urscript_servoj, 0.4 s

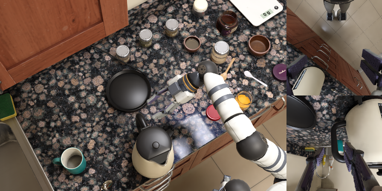R joints 164 -9 -60 80 87 -88 -93, 547 -306 174, 62 45 -64, -58 81 1, 50. L joints 170 4 86 74 -34 -105 76, 280 -28 204, 0 0 -100, 0 100 0, 120. Torso joints 380. Camera 473 174 1434, 9 -38 -92, -97 -23 0
servoj([2.8602, -0.1535, -1.0408, 1.3936, 1.5098, -1.5337, -1.6174]) # right
rq_move(148) # right
servoj([2.9599, 0.0756, 1.5020, 1.2942, -0.5940, -1.8281, 1.3196]) # left
rq_move(0) # left
set_torso([0.380])

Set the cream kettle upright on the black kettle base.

servoj([2.8568, -0.1451, -1.0162, 1.4103, 1.5397, -1.5205, -1.6638]) # right
